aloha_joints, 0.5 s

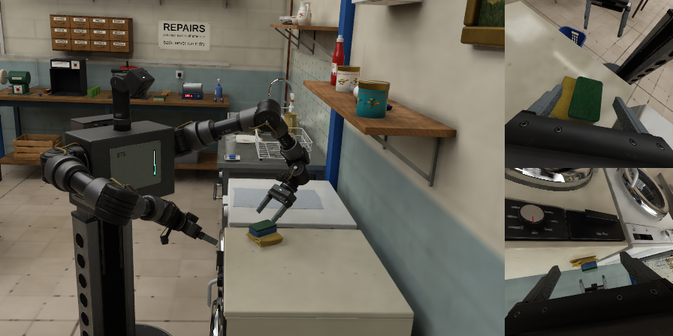R joints 90 8 -117 126 -12 -39 -81, 361 132 59, 17 79 -59, -98 21 0, 110. L joints 119 24 143 93 73 47 -103, 442 379 99, -18 -69 -70, -97 25 0, 93. Torso joints 696. Camera 1528 -956 806, -63 72 -29, 74 67 4
[2.078, 0.414, 2.500, 1.627, 1.273, 0.812, -1.793, 0.85, 1.566, 0.135, -2.038, 2.198, -0.205, -0.684, -1.409, 1.00, 0.696]

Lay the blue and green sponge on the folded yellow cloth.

[2.289, 0.323, 2.353, 1.712, 1.204, 0.801, -1.739, 1.00, 1.568, 0.133, -2.037, 2.196, -0.207, -0.683, -1.405, 1.00, 0.696]
